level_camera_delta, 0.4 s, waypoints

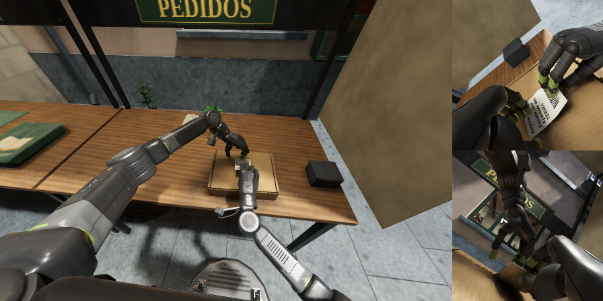R 74 530 397, 6 46 88, 3 -89 46, 0, tips 15 42 123, 20 53 125, 4 53 125, -12 46 120, -27 50 109. L 46 527 468, 3 100 -1, -100 3 8, 39, tips 15 -20 125, 21 -74 126, 4 -74 125, -12 -75 121, -27 -77 109. Base. Camera 1464, 0 72 70, 100 0 0

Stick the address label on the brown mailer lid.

R500508497493500501500t502514495i500488495m500494497l500500500 L523506497500500500500t500500500i500500499m500500500r500500500l500500500 B500500500
